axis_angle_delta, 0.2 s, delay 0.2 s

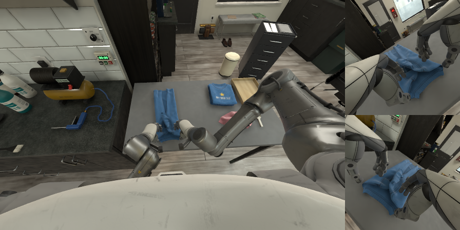R 397 -54 55, 7 18 -98, 95 28 12, 43, tips 14 21 134, 25 80 136, 7 80 136, -12 81 131. L 389 63 55, 10 -17 -98, -98 14 -12, 43, tips 14 -21 134, 25 -80 135, 7 -80 135, -11 -81 131. Base. Camera 123 -4 680, 54 -3 -84, -5 -100 0

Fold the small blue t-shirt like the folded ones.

right position: 0.2 0.0 -2.1; rotation: -0.04 -1.00 -0.01 0.4; gripper: 4.3; thumb: 0.0 0.0 0.0
left position: 0.2 -0.2 -2.0; rotation: 0.10 -0.99 -0.05 0.4; gripper: 4.3; thumb: 0.0 0.0 0.0; ring: 0.0 0.0 0.0
base: 0.0 0.0 0.0
